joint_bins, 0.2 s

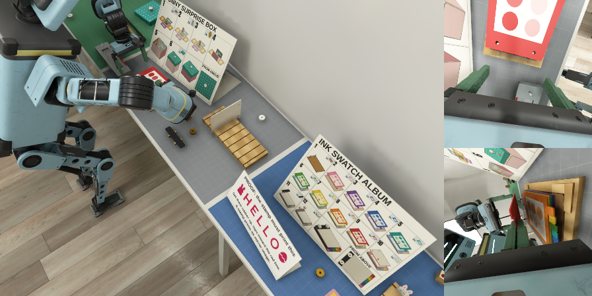R joints -18 127 -1 107 -148 -67 124, 416 -271 72, 2 98 -21, -1 -21 -98, 1. L joints 130 6 -98 104 -83 66 7, 392 -104 64, 0 -26 -97, -100 0 0, 110. Torso joints 380. Base. Camera 7 -1226 1168, 33 42 -84, 79 -61 0

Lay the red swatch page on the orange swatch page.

126 128 129 127 128 128 127 0 128 128 128 128 128 128 128 255 128 128 128 128
